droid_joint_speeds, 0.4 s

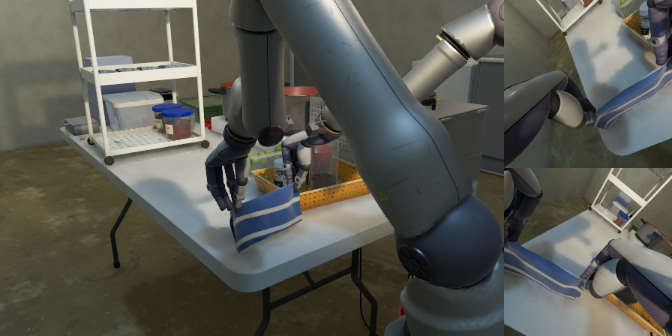R joints -40 57 96 -102 19 107, 537 226 123, 4 11 -99, 90 42 8, 0, tips 17 41 137, 23 56 138, 6 53 137, -12 53 134. L joints 18 17 132 -112 22 107, 465 381 122, -11 -2 -99, -90 -42 11, 0, tips 16 -41 138, 23 -54 138, 5 -53 138, -12 -53 134. Camera -368 519 481, 93 -20 -32, -22 -98 -3

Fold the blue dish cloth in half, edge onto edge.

[0.07, 0.28, -0.32, 0.00, -0.03, -0.07, 1.00, 0.000, 0.000, 0.000, 0.000, 0.000, 0.000, 0.000, 0.000, 0.000, 0.000, 0.000, 0.000, 0.06, 0.32, -0.30, 0.13, -0.04, -0.16, 1.00, 0.000, 0.000, 0.000, 0.000, 0.000, 0.000, 0.000, 0.000, 0.000, 0.000, 0.000, 0.000]
